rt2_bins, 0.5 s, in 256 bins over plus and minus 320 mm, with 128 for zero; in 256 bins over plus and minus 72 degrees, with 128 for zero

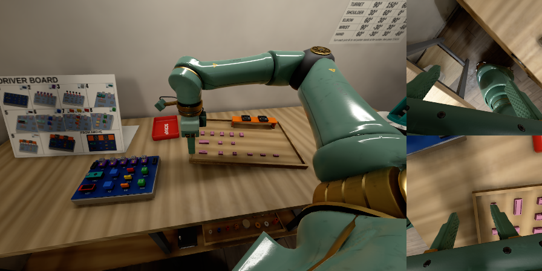R 466 -224 103, 0 1 -100, 82 -57 0, 54. L 452 359 237, 0 0 -100, 0 -100 0, 110. Base. Head -38 40. Camera 182 -52 413, 61 -47 -64, -61 -79 0

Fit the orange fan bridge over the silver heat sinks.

0 128 73 128 128 128 124 128 128 128 128 128 128 128 0 128 128 128 128 128
